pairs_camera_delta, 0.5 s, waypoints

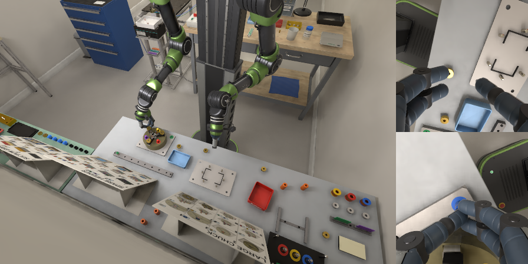R -305 -35 1160, 5 57 82, 73 -58 36, 0, tips 0 -2 144, 12 5 146, -12 5 146. L 88 49 935, 5 57 82, -18 81 -56, 30, tips 0 24 145, 12 -23 146, -12 -22 147. Base. Camera 1808, -4 -58 -81

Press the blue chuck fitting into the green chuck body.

R: position x=+0 y=+3 z=+5 rotation rx=+0.1 ry=+0.0 rz=+0.0 thumb thumb_x=+0 thumb_y=+6 thumb_z=-2 index index_x=+0 index_y=-5 index_z=-2 middle middle_x=+0 middle_y=-5 middle_z=-2 | L: position x=+0 y=+1 z=+0 grip=+1 thumb thumb_x=+0 thumb_y=+0 thumb_z=+0 index index_x=+0 index_y=+0 index_z=+0 middle middle_x=+0 middle_y=+0 middle_z=+0 | base forward=+0 left=+0 turn_left=+0.0
